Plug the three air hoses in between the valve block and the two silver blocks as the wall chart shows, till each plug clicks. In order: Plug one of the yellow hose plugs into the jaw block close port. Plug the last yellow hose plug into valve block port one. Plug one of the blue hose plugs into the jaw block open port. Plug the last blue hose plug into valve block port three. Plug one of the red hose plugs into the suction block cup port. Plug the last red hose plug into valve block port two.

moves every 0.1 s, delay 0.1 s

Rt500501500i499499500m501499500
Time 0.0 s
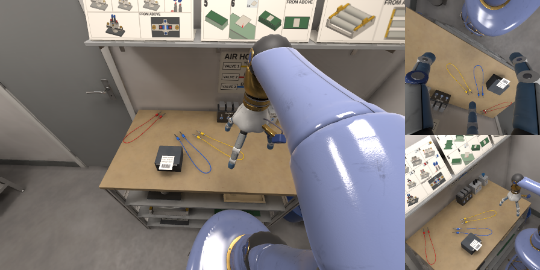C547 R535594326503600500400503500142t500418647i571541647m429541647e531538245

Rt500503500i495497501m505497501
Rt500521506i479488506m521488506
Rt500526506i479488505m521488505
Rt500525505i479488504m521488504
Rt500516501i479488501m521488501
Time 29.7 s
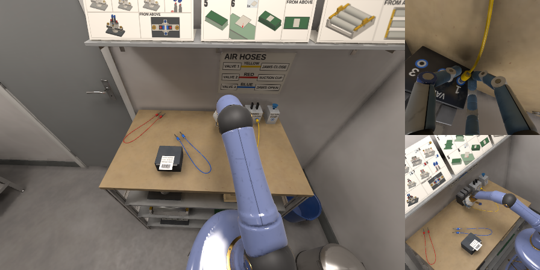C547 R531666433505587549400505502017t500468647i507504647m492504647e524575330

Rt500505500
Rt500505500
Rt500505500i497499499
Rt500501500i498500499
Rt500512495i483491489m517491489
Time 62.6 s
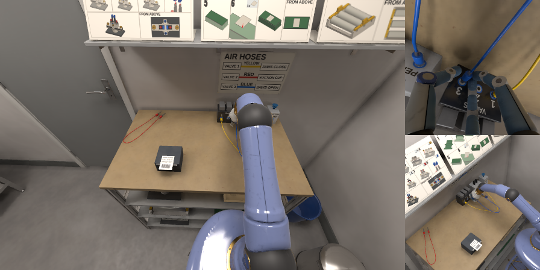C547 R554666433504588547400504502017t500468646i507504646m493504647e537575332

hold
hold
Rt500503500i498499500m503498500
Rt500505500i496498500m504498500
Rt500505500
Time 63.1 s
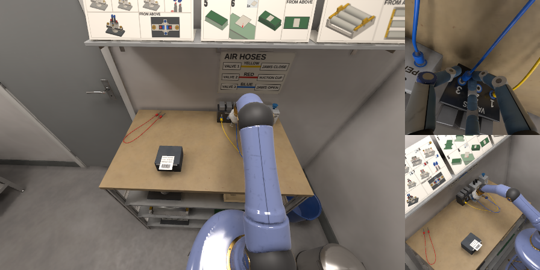C547 R554666433505587550400505502016t500468646i507504646m493504647e537574331

Rt500505500
Rt500505500
Rt500505500
Rt500505498i490495494m511494494
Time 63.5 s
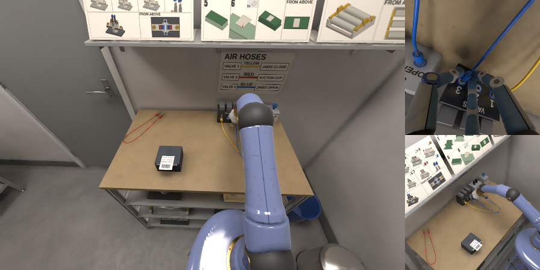C547 R554666433505587550400505502011t500474647i507503648m493503648e537574331

R500500501t500517492i476487482m525486481
R500500504t500528484i465480466m536480465
R500500506t500530482i462480461m538479460
R500499508
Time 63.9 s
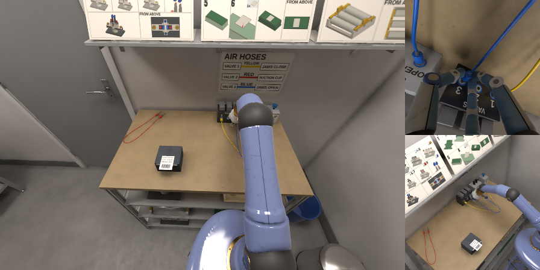C547 R554667433505587549400505502007t500477646i506501647m496502647e537574332

R500500509t500529483
R500500511
R500500512
R500500511501499500500
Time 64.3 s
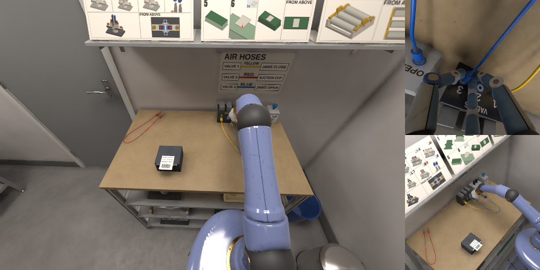C547 R554667436505587549400505503006t500478645i506501647m496502647e537577333

R500500510
hold
hold
hold
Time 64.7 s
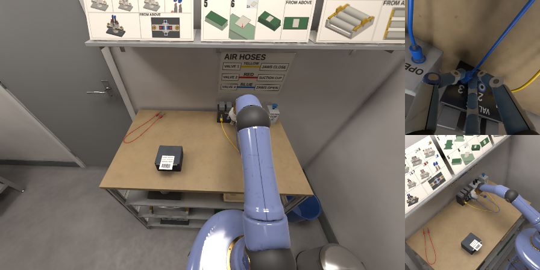C547 R554667438505587549400504502006t500478645i506501647m497502646e537578335

R500500506
R500500504
R499500503
hold
